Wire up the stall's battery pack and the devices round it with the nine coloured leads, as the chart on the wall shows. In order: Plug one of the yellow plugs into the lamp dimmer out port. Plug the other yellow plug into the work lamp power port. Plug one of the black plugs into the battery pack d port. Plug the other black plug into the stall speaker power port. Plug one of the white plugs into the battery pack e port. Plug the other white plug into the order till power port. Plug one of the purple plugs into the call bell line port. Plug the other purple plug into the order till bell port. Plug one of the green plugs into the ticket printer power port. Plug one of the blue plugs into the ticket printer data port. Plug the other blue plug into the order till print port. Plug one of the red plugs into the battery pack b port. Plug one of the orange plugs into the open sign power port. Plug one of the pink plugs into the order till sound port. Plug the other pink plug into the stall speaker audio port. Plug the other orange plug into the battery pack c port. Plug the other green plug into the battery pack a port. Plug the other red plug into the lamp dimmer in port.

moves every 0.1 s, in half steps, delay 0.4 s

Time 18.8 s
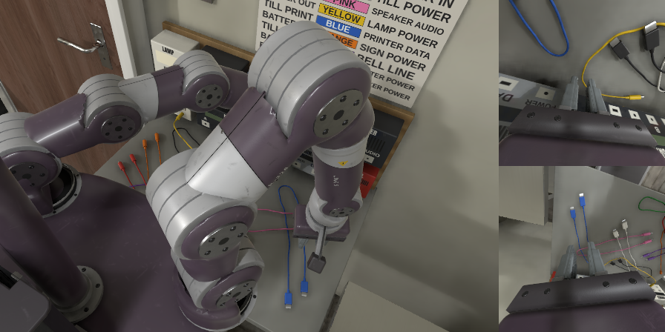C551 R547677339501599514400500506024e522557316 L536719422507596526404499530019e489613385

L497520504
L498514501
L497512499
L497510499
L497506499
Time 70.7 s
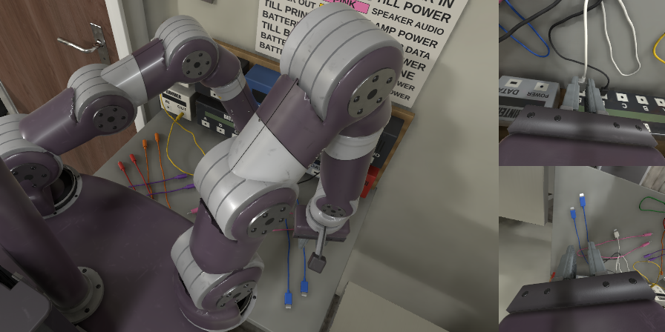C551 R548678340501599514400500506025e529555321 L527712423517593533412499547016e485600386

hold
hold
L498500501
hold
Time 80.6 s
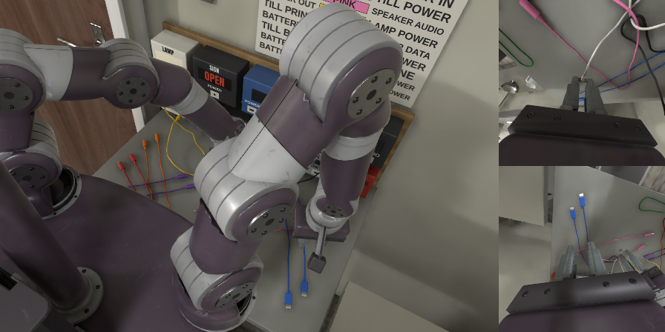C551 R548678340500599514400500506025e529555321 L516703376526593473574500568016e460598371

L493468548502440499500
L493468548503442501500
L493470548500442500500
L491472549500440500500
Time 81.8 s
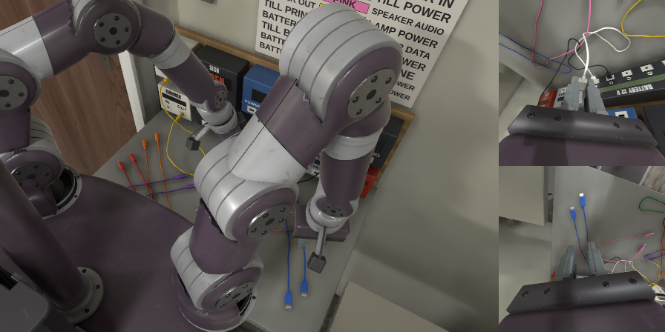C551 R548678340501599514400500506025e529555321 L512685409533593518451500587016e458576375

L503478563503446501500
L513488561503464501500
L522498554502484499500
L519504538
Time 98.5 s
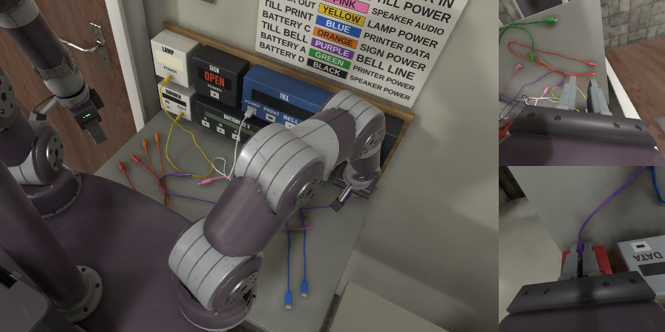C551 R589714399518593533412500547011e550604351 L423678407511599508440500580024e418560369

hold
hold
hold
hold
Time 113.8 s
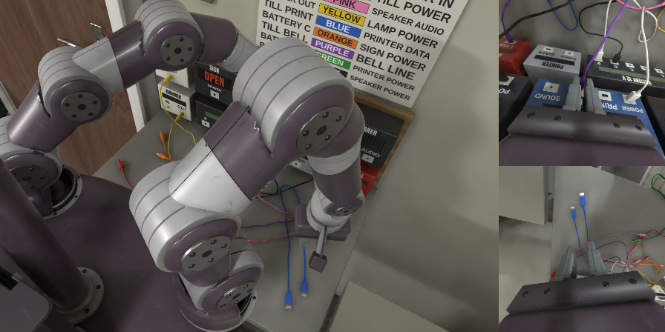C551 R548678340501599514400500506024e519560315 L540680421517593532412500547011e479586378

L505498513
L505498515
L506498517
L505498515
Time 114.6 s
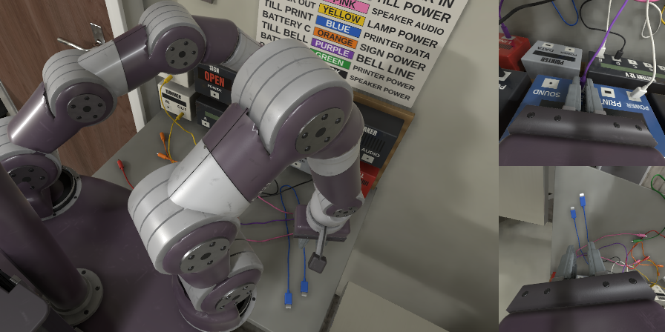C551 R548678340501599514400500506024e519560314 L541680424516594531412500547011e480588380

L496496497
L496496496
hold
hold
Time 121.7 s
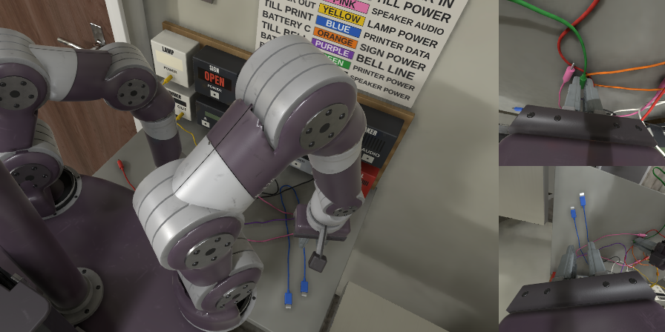C551 R548678340501599514400500506024e519560315 L494723379537593498507500600011e459602373

L583468541501446502500
L588482545501442502500
L586486546501442502500
L586492546500442500500
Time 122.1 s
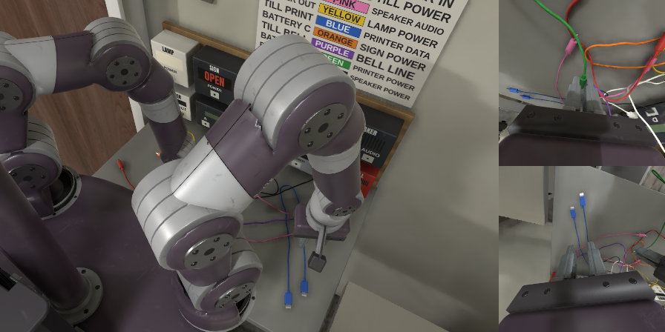C551 R548678340501599514400500506024e519560315 L503709383536593504488500599011e461590371

L585496545502440499500
L583500545502440499500
L583508545502442499500
L580520552502452499500
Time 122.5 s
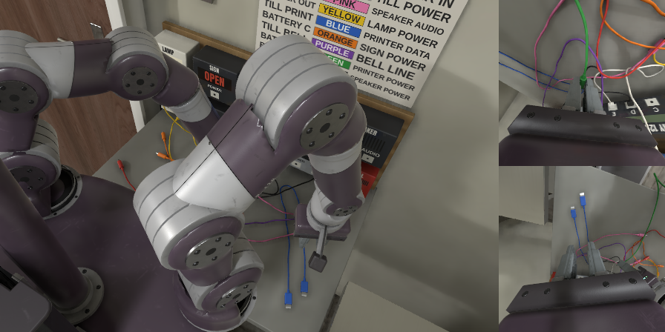C551 R548678340501599514400500506024e519560315 L522707393529594518446500584011e468596368

L572526553501464497500
L552526550501480497500
L534520541501492497500
L519512529
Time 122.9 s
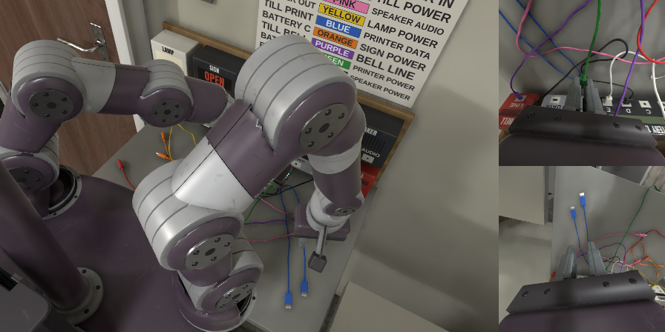C551 R548678340501599514400500506024e519560315 L540710404517594529417499555011e479612370

L509506518
L503502510
hold
L499498503
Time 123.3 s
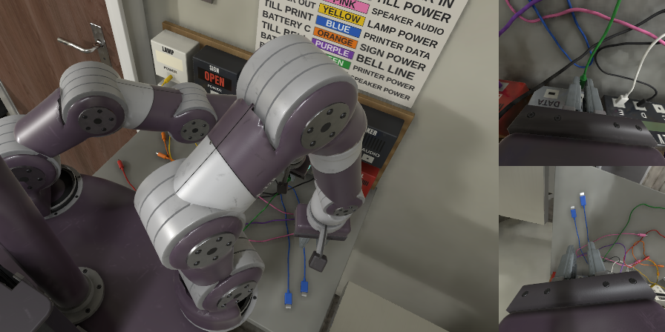C551 R548678340501599514400500506024e519560315 L549715412515594530412499547011e485624374

hold
hold
hold
hold
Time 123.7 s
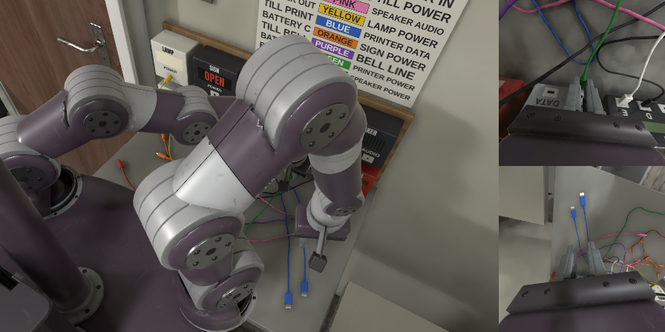C551 R548678340501599514400500506024e519560315 L550715414515594530412499547011e485625375

hold
hold
hold
hold
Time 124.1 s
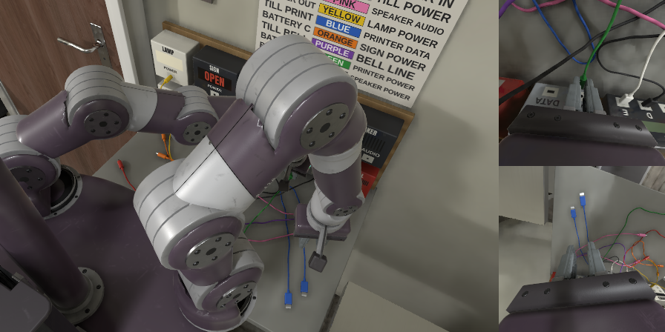C551 R548678340501599514400500506024e519560315 L550715414515594530412499547011e485625375

L498498501
L497494504502500499500
L495490507504500498500
L496490509504500498500
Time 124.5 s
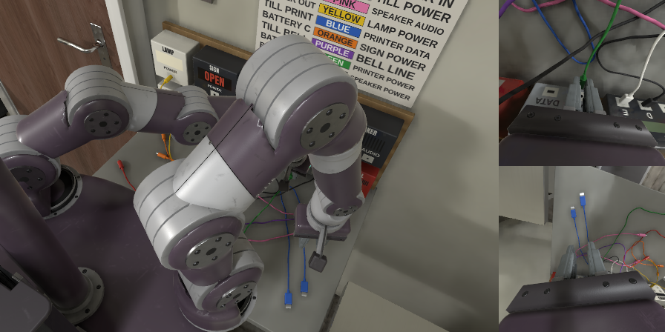C551 R548678340501599514400500506024e519560315 L550715414515594530412499547011e485625375

L496490509504500498500
L498492510503500496500
L500494509
L503498510
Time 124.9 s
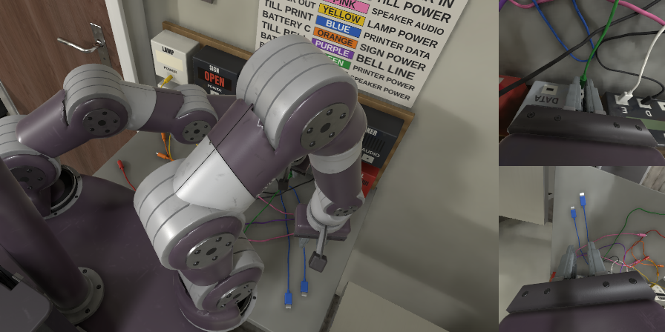C551 R548678340501599514400500506024e519560315 L549714415516593532412499547011e485624375

L503498510
L503498510
L504496512500500500500
L505496513
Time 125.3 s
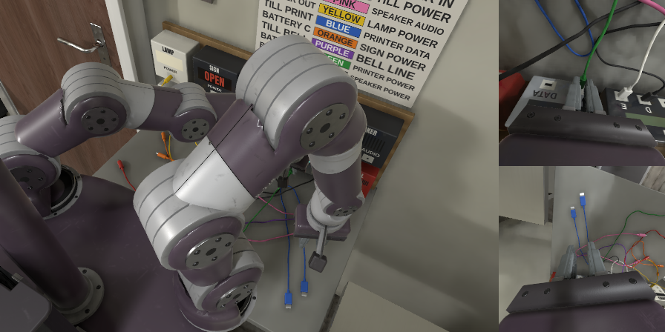C551 R548678340501599514400500506024e519560315 L550713418517593533412500547011e485624376

L505496515
L506496517
L505496518
hold
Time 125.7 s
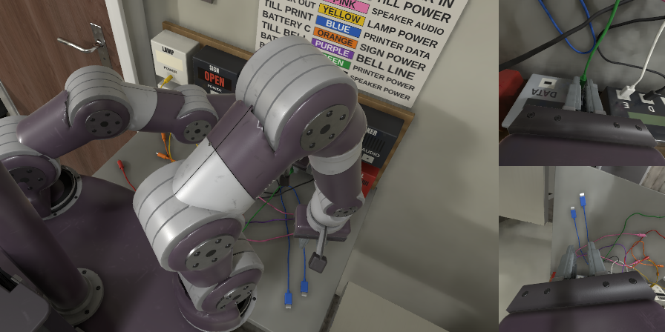C551 R548678340501599514400500506024e519560315 L551714419517593533411499546011e485626377

L504496512
L501496506
L498496501
L496496497
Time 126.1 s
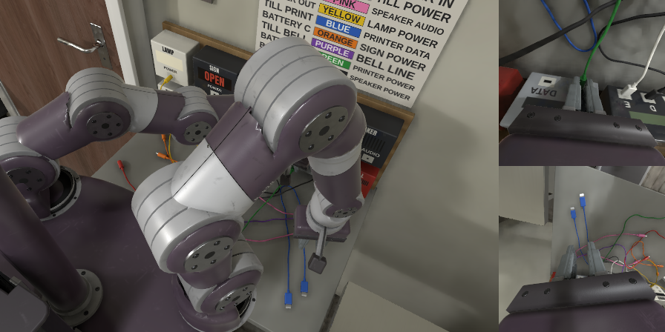C551 R548678339501599514400500506024e519560315 L551714420517592534411500546011e485627377

L496496496
hold
hold
hold
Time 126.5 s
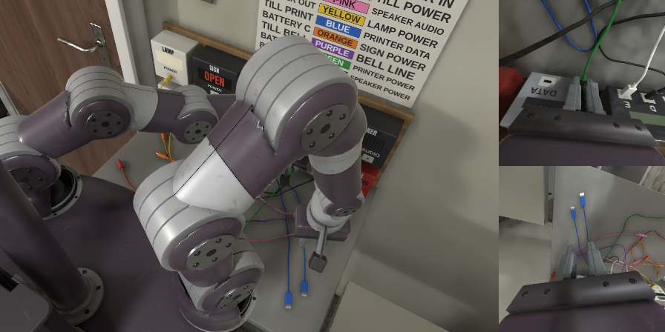C551 R548678340501599514400500506024e519560315 L551714420518592534411500546011e485626377

hold
hold
hold
hold
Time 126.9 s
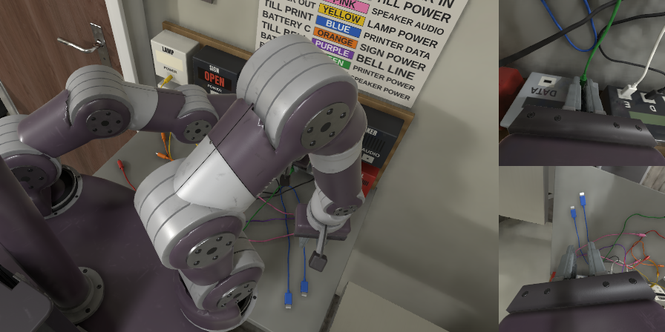C551 R548678340501599514400500506024e519560315 L551714420518592535411500546011e485626377

hold
hold
hold
hold
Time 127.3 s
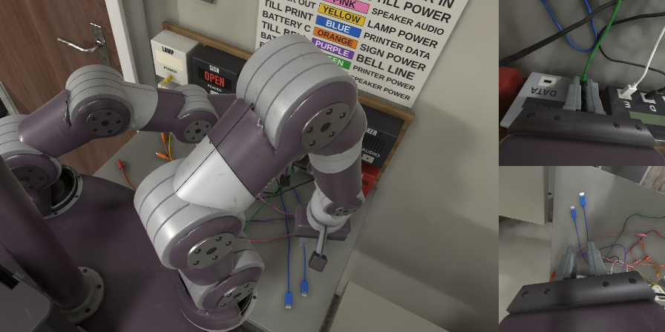C551 R548678340501599514400500506024e519560315 L551714420518592535411500546011e485626376

hold
hold
hold
hold
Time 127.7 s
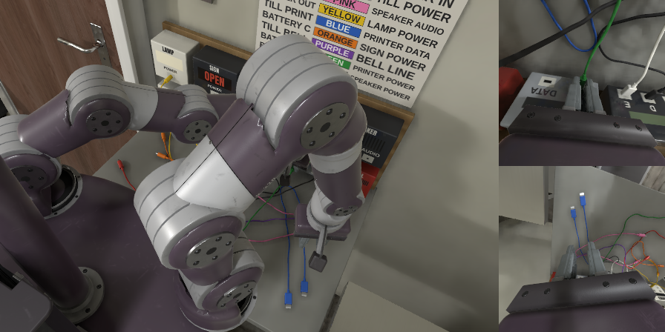C551 R548678340501599514400500506024e519560315 L551714420518592535411500546011e485626376

hold
hold
hold
hold
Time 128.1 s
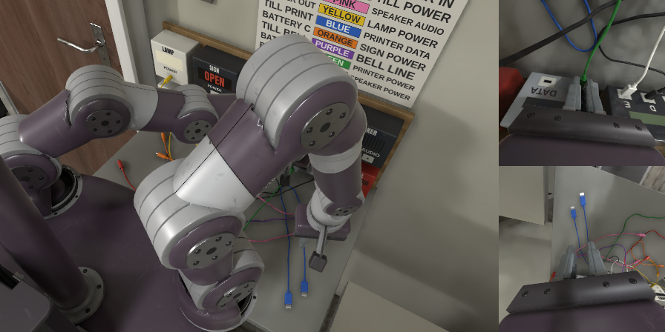C551 R548678340501599514400500506024e519560315 L551714420518592535411500546011e485626376

hold
hold
hold
hold
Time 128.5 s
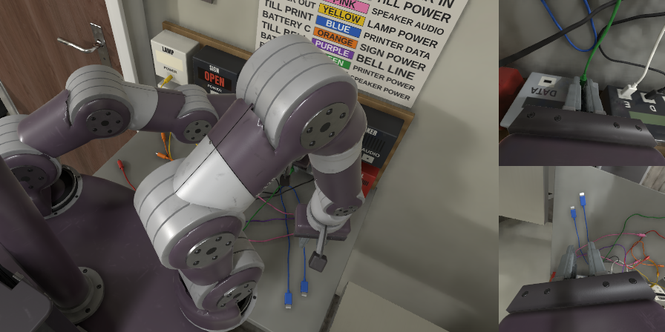C551 R548678340501599514400500506024e519560315 L551714420518592535411500546011e485626376

hold
L497498499500500500500
hold
hold
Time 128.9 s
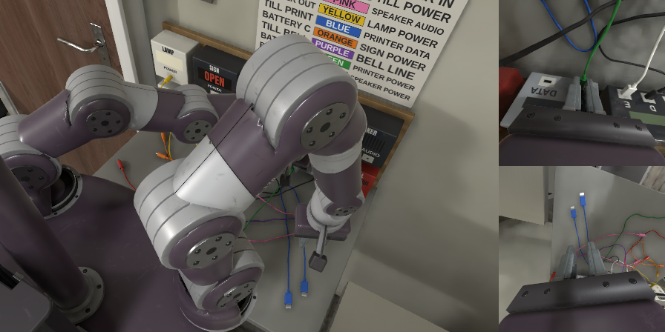C551 R548678340501599514400500506024e519560315 L551714420518592535411500546011e485626376

hold
L497498499498500501514
L497498499500500500511
hold
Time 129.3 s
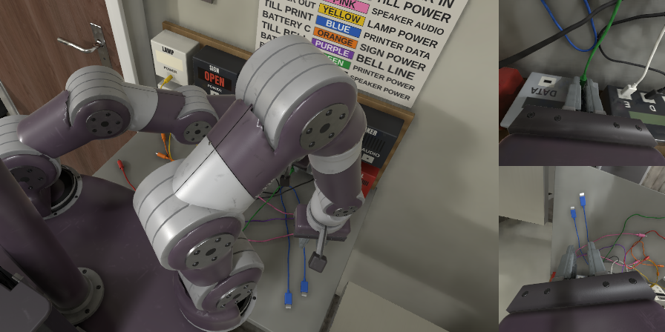C551 R548678340501599514400500506024e519560315 L551714419518592535411499546011e485626376

hold
L495490494496502500500
L485470479
L473454460496502502500
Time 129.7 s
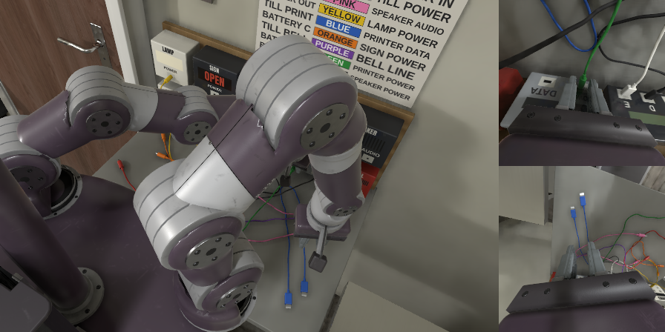C551 R548678340501599514400500506024e519560315 L551714419518592536411499546022e485626376

L455454437497504504500
L435464429496508509500
L414474436493518517500
L400480447488526521500
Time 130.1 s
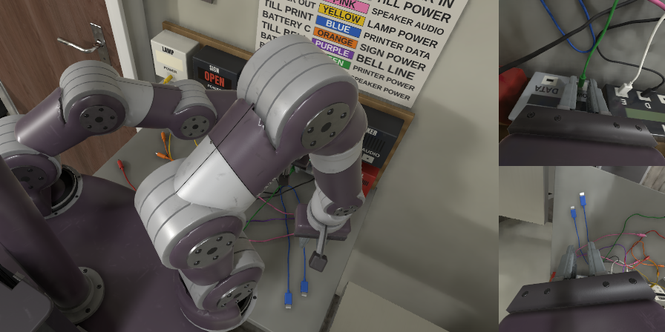C551 R548678340500599514400500506024e519560315 L549708415518593533412500547022e483618374

L392484458488528524500
L390484468488530524500
L388480478487530522500
L388476491487528518500
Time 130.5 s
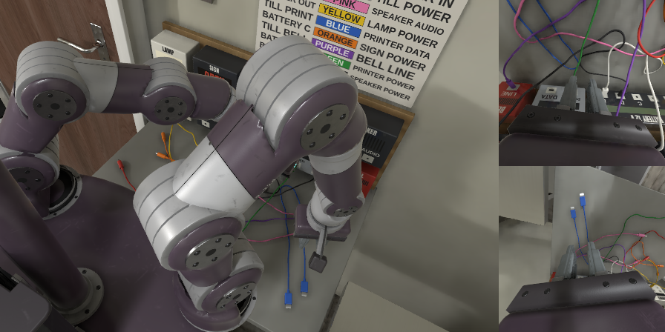C551 R548678340500599514400500506024e519560315 L532702401513595527419495558022e474602368

L389476502485524514500
L392476507486522512500
L392474507487520509500
L394474507487516506504
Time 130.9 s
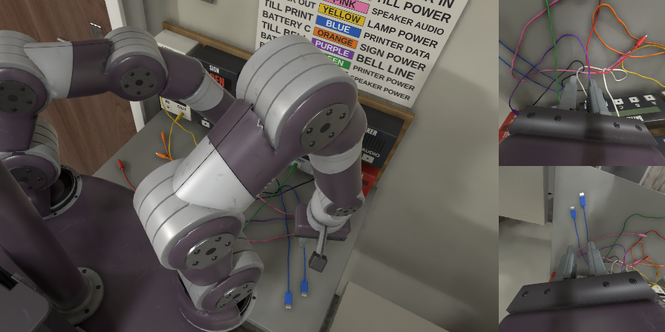C551 R548678340500599514400500506024e519560315 L509698397504598517435490575022e463590368

Re499500498 L393474509487514502500e443456511
L392474512491510500500
L394474513493506499497
L397474514495504498500
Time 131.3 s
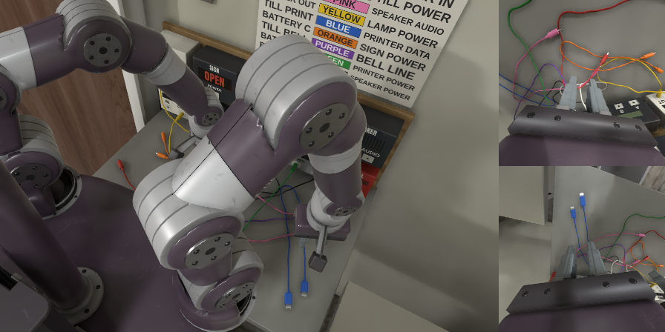C551 R548678340500599514400500506024e519560315 L486692398501600507447495585025e450580371

L397472514495500498500
L397472514496496497500
L395474515500492496500
L395476515503488496500
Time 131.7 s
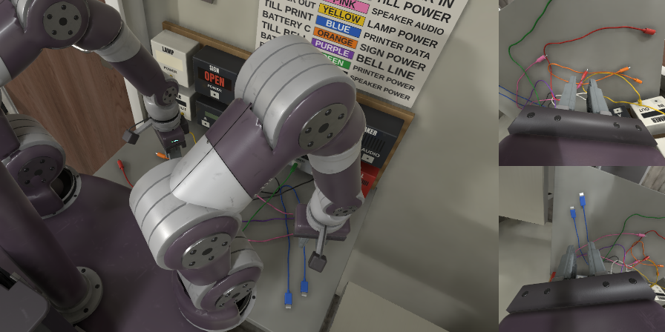C551 R548678340500599514400500506024e519560315 L464687401505600501453502588023e436572370

L396474516505486497500
L403476517506486499500
L419482516507488501500
L439486513506492504500
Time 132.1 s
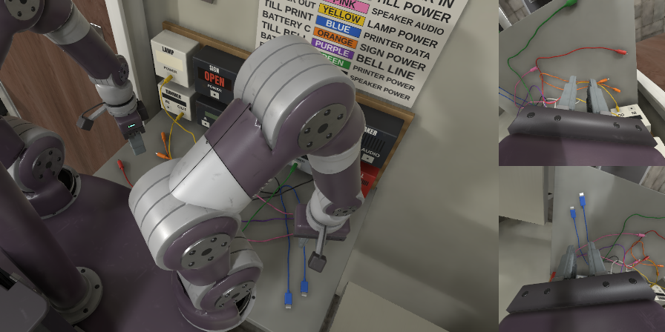C551 R548678340501599514400500506024e519560315 L442681404510600500448505585023e425565368

L467492505504496504500
hold
hold
hold
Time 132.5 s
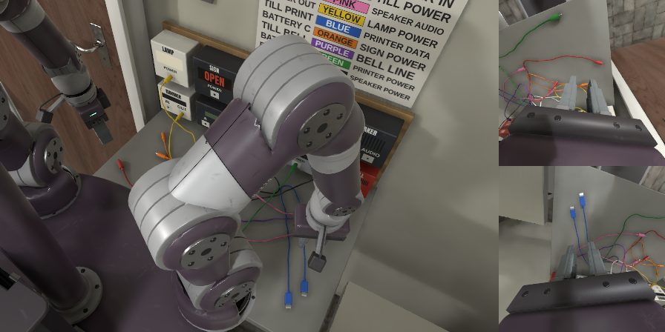C551 R548678340501599514400500506024e519560315 L424677408512599506441502581023e418561366

hold
L500500500
hold
L500502500
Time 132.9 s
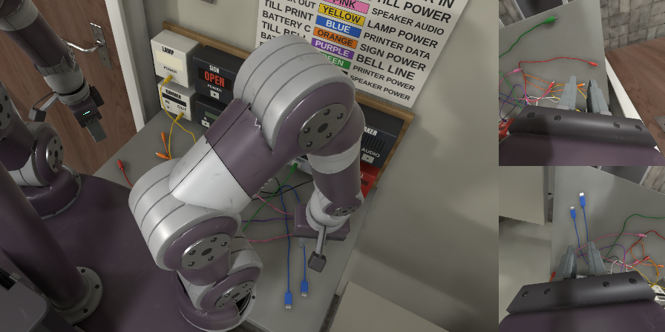C551 R548678340501599514400500506024e519560315 L423676408510599507441500580023e418561366

hold
hold
L500498500
B494500500
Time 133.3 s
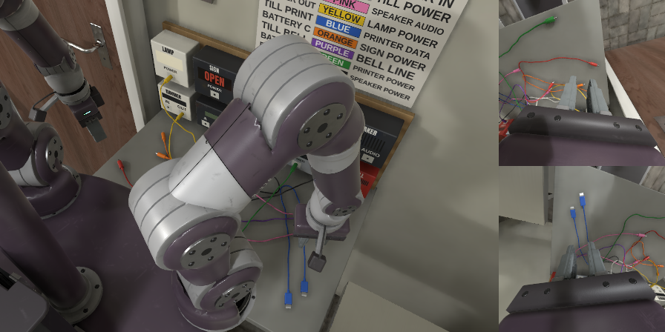C551 R548678340501599514400500506024e519560315 L423677408510599507441500580023e418561366

B480499500
B465498500
B458498500
B460498500
B471498500
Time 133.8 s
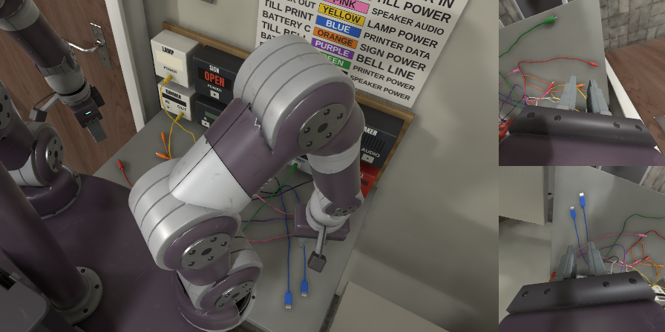C551 R547678339500599513400500506024e518560312 L423677407510599507441501580023e417561363

hold
hold
hold
hold
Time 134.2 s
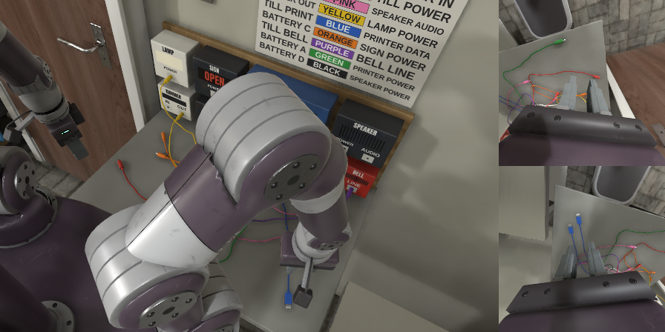C551 R539677321501599515400500506024e511560297 L414676389510599508441500580023e410561348

hold
hold
hold
hold
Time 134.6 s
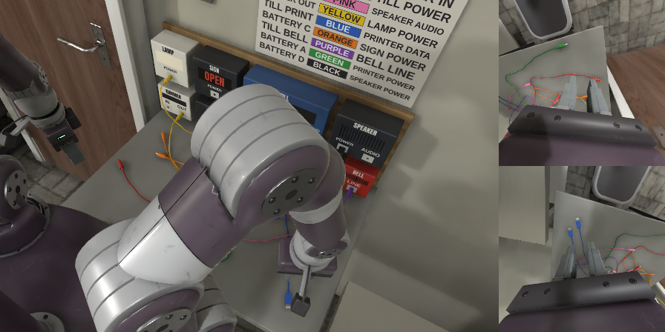C551 R540678323500599513400500506024e511560297 L415677391510599506441501581023e410561348

R502500504500502500500
R504504503502516499500e510500506
R504510504503532501500e523498515 Le499498503
R507516510504546500500e529500521 Le499500498
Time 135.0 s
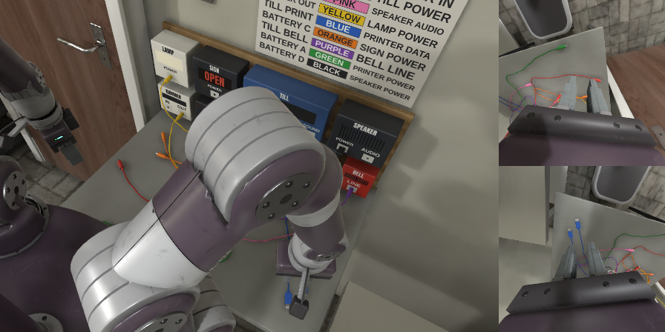C551 R539678321501599514400500506024e511560297 L415677389510599507441500580023e410561348

R511518512506556499500e521508519
R513518512505562497500
R512518510505562497500
R510520511507560496500
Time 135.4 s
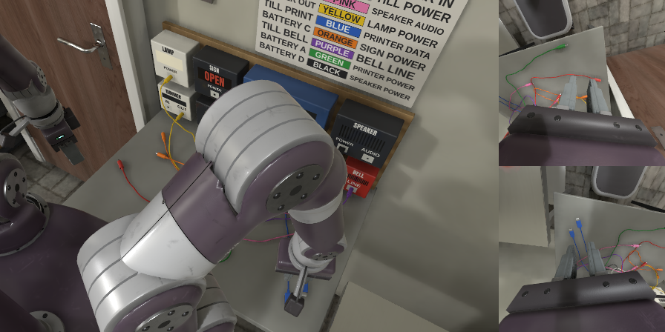C551 R540680323503599515403499522024e515560300 L415677390510599507441500580023e410561349

R510520511506560495504
R512520510504562496500
R512520510504562496497
R512518510504560496500
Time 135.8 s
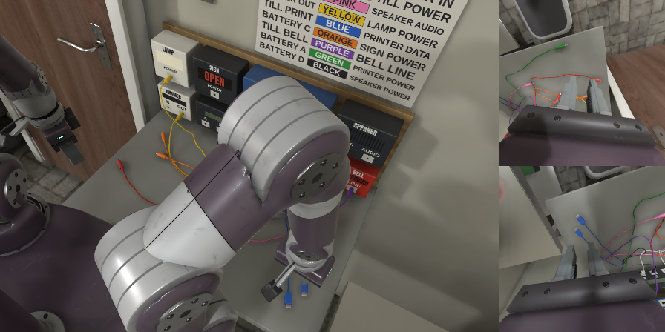C551 R543684325512598516423499564024e516563303 L415677390510599507441500580023e410561348

R511518508504560494500
R511518508504560494500
R511518508504560494500e508522534
R511520508502560495500
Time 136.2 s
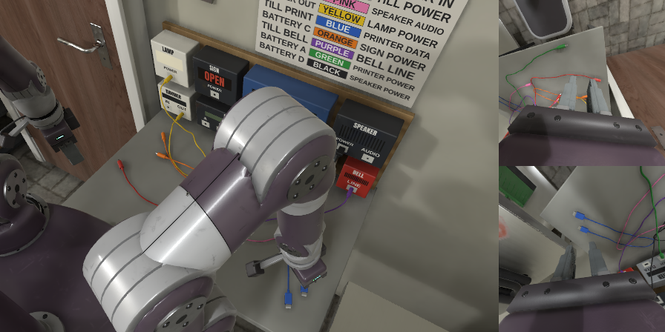C551 R545689328521597511461499592025e515568307 L415677390510599507441500580023e410561348

R511520508499560494500
R510520506499560494500
R508518507501560493504
R507518505499560494500
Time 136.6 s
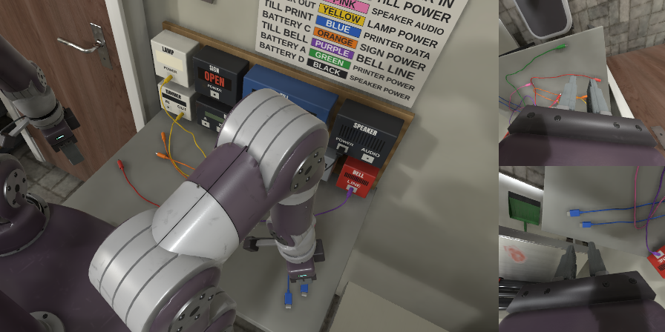C551 R548694330529596501506497600025e517573314 L415677390510599507441500580023e410561349

R507518505499560494497
R505518506497560495500
R504518504497560495500
R504520504497562495500
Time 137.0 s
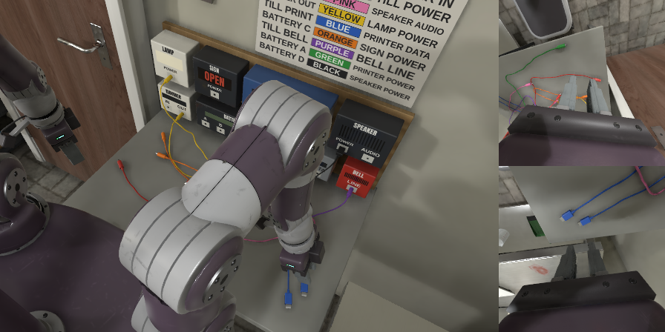C551 R550698331530594486550497586029e520579324 L415677390510599507441500580023e410561349

R505520506496560496500
R504520507494560496500
R504520507496560497500
R504526507496558497500
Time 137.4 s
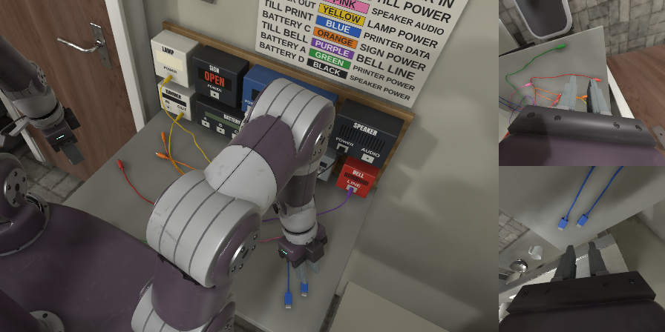C551 R551703332524593471584496554026e525585331 L415677390510599507441500580023e410561349

R503534505495554498500
R504544503497536499500
R503546501500516500500
R499530498
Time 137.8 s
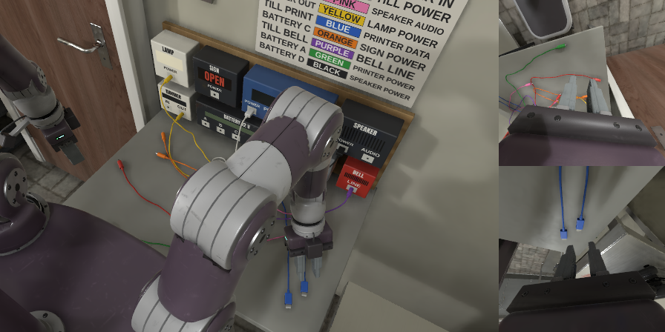C551 R552708335509591460599495510026e531593336 L415677390510599507441500580023e410561349

R499510498502500499500
hold
hold
hold
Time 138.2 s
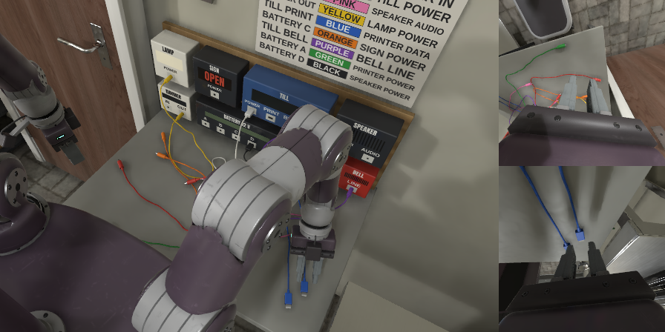C551 R553717335499590456599495487026e535603339 L415677390510599507441500580023e410561349

hold
hold
R502512499508500503500
R503522501513500507500
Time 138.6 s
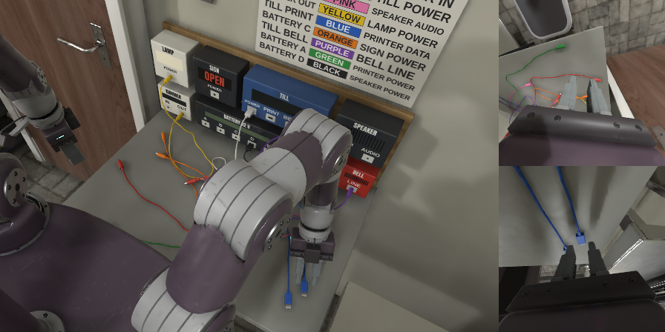C551 R553718335500590457599494488026e535603339 L415677390510599507441500580023e410561349

R502520499510500506500
R501516497
R499514498
R497512499
R497508499
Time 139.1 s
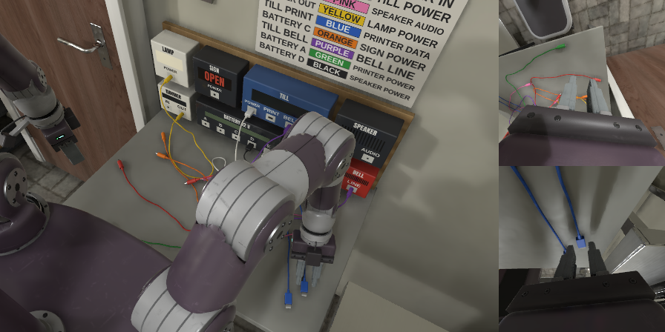C551 R553721336497592462599498487026e537604337 L415677390510599507441500580023e410561349

R498508496500500500474
hold
R499502498
hold
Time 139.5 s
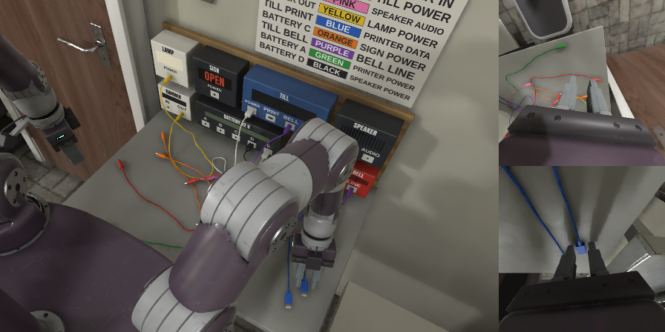C551 R553724336496593462599499487026e538607338 L415677390510599507441500580023e410561349

hold
hold
hold
R499474498
